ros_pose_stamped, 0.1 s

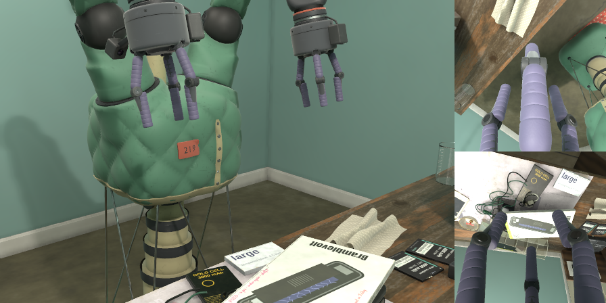R 536 -327 258, 22 4 -98, -69 72 -12, 61. L 507 44 239, 21 6 -98, -33 -93 -13, 61. Camera 1071 -686 380, -73 63 -26, 65 76 0
right_pose: {position: {x: 0.5357, y: -0.3275, z: 0.2582}, orientation: {x: -0.376, y: 0.920, z: -0.023, w: 0.107}}
right_gripper: {position: 0.0610}
left_pose: {position: {x: 0.5068, y: 0.0439, z: 0.2395}, orientation: {x: -0.978, y: 0.175, z: -0.099, w: 0.050}}
left_gripper: {position: 0.0610}

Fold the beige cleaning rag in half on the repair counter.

right_pose: {position: {x: 0.5406, y: -0.2535, z: 0.2283}, orientation: {x: -0.572, y: 0.801, z: -0.074, w: 0.162}}
right_gripper: {position: 0.0511}
left_pose: {position: {x: 0.5144, y: 0.0470, z: 0.2002}, orientation: {x: -0.945, y: 0.273, z: -0.152, w: 0.096}}
left_gripper: {position: 0.0511}
